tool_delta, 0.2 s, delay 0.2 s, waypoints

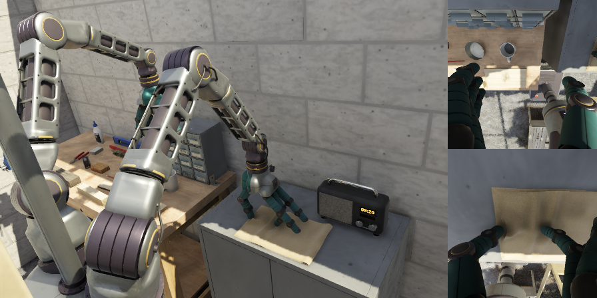R 47 906 1143, 2 100 -1, 83 -2 -56, 95, tips 0 -62 231, 37 164 206, 0 60 234, -37 164 207. L -367 597 1437, 0 100 0, 78 0 -62, 202, tips 0 120 232, 37 -117 234, 0 -117 234, -37 -117 234. Camera 935, -6 44 89, 99 13 0

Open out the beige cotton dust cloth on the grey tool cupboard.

R500496500501500501476t500512500i500492507m500484499r500494505 L500500500500500500500
